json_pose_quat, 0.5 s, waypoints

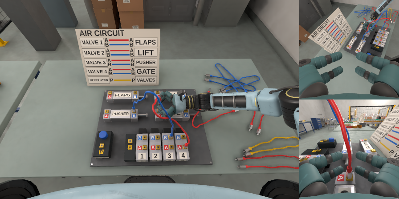R 445 -26 926, -2 99 -16, 100 1 -1, 24, tips 19 -20 109, 19 21 109, -19 20 109, -19 -20 109. L 382 382 1241, 45 -60 -66, -86 -50 -13, 26, tips 19 21 109, 19 -21 109, -19 -21 109, -19 21 109. Base. Head 0 57. Camera 123 1 1477, 54 0 -84, 0 -100 0
{"right": {"position": [0.445, -0.026, 0.926], "rotation": [0.464, -0.537, -0.540, -0.452], "gripper": 0.024, "thumb": [0.019, -0.020, 0.109], "index": [0.019, 0.021, 0.109], "middle": [-0.019, 0.020, 0.109], "ring": [-0.019, -0.020, 0.109]}, "left": {"position": [0.382, 0.382, 1.241], "rotation": [0.150, 0.777, -0.477, 0.382], "gripper": 0.026, "thumb": [0.019, 0.021, 0.109], "index": [0.019, -0.021, 0.109], "middle": [-0.019, -0.021, 0.109], "ring": [-0.019, 0.021, 0.109]}, "base": [0.000, 0.000, 0.000], "head": [0.000, 0.997]}

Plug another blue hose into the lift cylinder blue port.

{"right": {"position": [0.451, -0.108, 0.953], "rotation": [0.455, -0.598, -0.472, -0.460], "gripper": 0.026, "thumb": [0.019, -0.021, 0.109], "index": [0.019, 0.022, 0.109], "middle": [-0.019, 0.022, 0.109], "ring": [-0.019, -0.021, 0.109]}, "left": {"index": [0.019, -0.022, 0.109], "middle": [-0.019, -0.022, 0.109], "ring": [-0.019, 0.022, 0.109]}, "head": [-0.002, 0.996]}
